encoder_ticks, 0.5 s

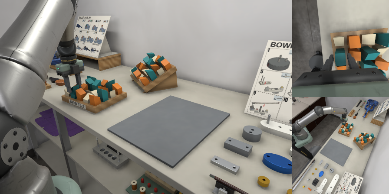R joints 28 56 29 67 -26 63 -29, 680 -147 75, 0 0 -100, 51 -86 0, 44. Torso joints 543. Base. Camera -256 -128 406, 85 -34 -41, -38 -92 -4
2367,2683,2375,2810,1750,2768,1715,44,543,0,0,2048

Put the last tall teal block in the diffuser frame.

2370,2619,2387,2783,1779,2854,1697,44,543,0,0,2048
